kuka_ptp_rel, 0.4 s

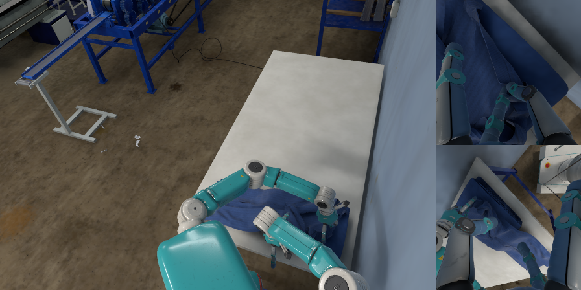R joints 128 21 -82 105 -73 75 158, 298 77 317, 28 4 -96, -64 75 -16, 45, tips 0 -29 123, 93 0 111, 0 29 123, -96 0 109. L joints 76 35 -73 73 -101 73 1, 577 134 101, 16 -11 -98, 61 -77 19, 0, tips 0 6 125, 82 0 119, 0 -4 127, -81 0 119. Torso joints 463. Base. Camera -13 -364 1425, 20 65 -74, 91 -40 -11

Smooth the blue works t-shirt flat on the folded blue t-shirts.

L: PTP_REL {A1 0.69, A2 0.22, A3 0.50, A4 1.42, A5 -0.07, A6 0.20, A7 1.73}
L: SET_index({index_x -2.7, index_y 0.0, index_z 0.9})
L: SET_ring({ring_x 4.4, ring_y 0.0, ring_z 2.0})
